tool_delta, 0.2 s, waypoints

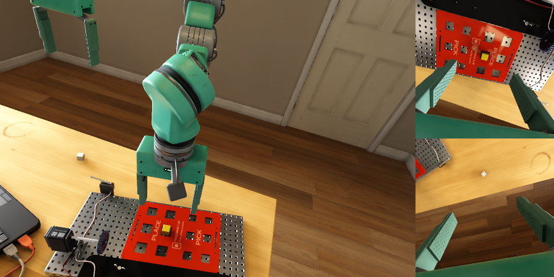R -272 220 543, 0 100 0, -95 0 31, 104. L -16 398 304, 0 100 -1, -100 0 9, 91. Base. Camera 516, 9 60 79, 99 -15 0

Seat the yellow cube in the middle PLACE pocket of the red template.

R500500500 L501500487500500500513 B500500500
